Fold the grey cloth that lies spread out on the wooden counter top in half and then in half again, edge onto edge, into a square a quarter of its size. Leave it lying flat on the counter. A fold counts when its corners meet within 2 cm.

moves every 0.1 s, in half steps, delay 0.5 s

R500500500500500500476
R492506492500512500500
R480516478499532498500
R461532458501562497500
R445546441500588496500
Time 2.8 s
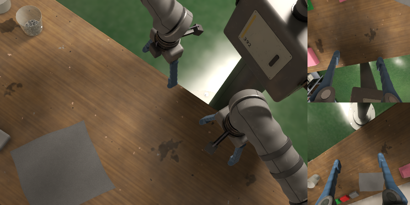C568 R528754380500600500557500418124e497707455 L572751323500600500443500582124e628712268

R432554426500608496500
R427558420500618494500e494564448
R425560419500620494500e497570447
R425562419497620493500e499574451
R425562419493620494500e501576456
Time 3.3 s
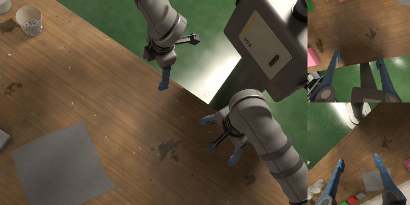C568 R525757376501600500538500407100e497709454 L572751323500600500443500582124e628712268

R426560416489620494500e504580462
R425560414484620494500e509584464
R423558415484620492500e511584463
R421560416481620495500
R421560416480620498500
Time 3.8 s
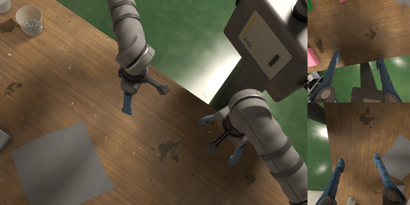C568 R510769359506600498456500410100e496721443 L572751323500600500443500582124e628712268

R422560418476620504500e514548470
R420556418472618512500e511524474
R420554418470618517500e509498470
R420554418469616519500e513484453
R425552423471610519500e518474438
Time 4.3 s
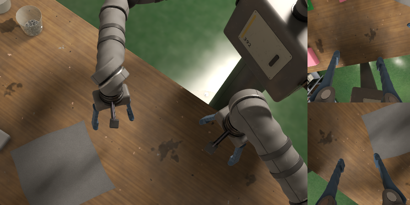C568 R495780343505599485405500468100e498738434 L572751323500600500443500582124e628712268

R433548433473598518500e524472427
R448546448478574516500e525478435
R466548466485548511500e521490452
R480546482492524508500e514498472
R491542495497510503500e507504486
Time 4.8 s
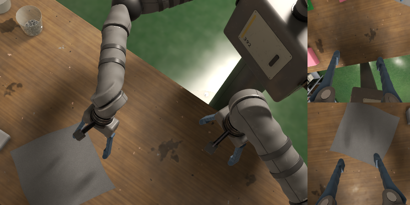C568 R479793326479594474415496552100e501743426 L572751323500600500443500582124e628712268

R499530498e504504494
hold
hold
hold
hold
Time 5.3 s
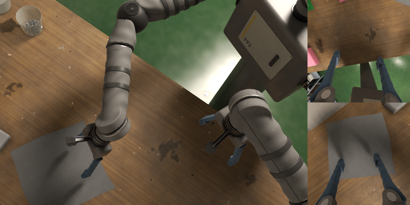C568 R469805316458588477452500588100e506739414 L572751323500600500443500582124e628712268

hold
R500504500
R500510500
R498514501
R500516500
R500514500
R500514500
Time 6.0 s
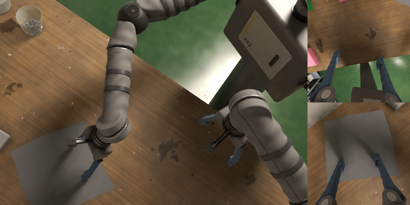C568 R469808316457588477453500588100e506740413 L572751323500600500443500582124e628712268

R500500500
hold
hold
hold
hold
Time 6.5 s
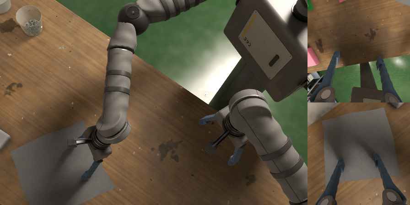C568 R469810316457588477453500588100e506741413 L572751323500600500443500582124e628712268

hold
R510502518502500495500
R523504540504502490500
R543504571508502484500
R559506595512504478500
R570506611514504472500
R574506621515504468500
R576506624517504467500
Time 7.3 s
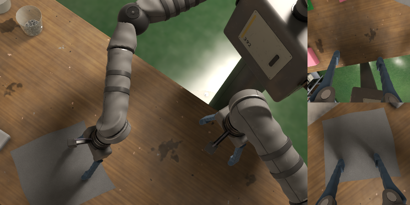C568 R469810316458588477453500588100e506741413 L572751323500600500443500582124e628712268

R576506624517504467500
R578506624517504467500
R575506623515506468500
R566506617513520469500
R555504607511536474500
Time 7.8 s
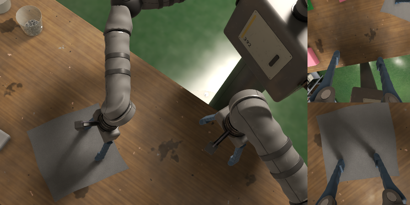C568 R479810332469594484454500589100e500738428 L572751323500600500443500582124e628712268

R534504586507554480500
R514504564502568490500
R500504548500576496500
R497502545501580497500
R502502562501578497500
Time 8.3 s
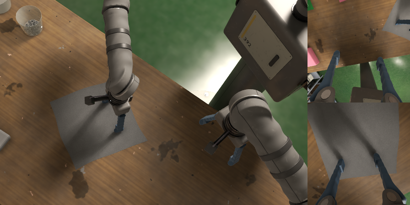C568 R496811361492600496459500591100e496737446 L572751323500600500443500582124e628712268

R509502583500576500500
R517502599500566500500
R520502600500554500500
R519502587500542500500
R516502569500532500500
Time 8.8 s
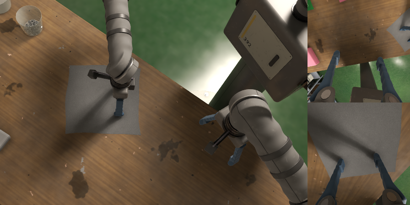C568 R499811375499600500504500600100e495740458 L572751323500600500443500582124e628712268

R510502544
hold
hold
hold
hold
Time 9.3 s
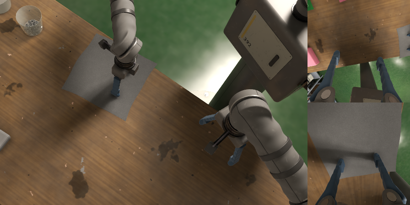C568 R502811393500600500548500588100e498743477 L572751323500600500443500582124e628712268

R501478502
R506456508493498499490
R519446525471490493480
R533454543449482487500
R544466559430476484500
R548468562423472482500
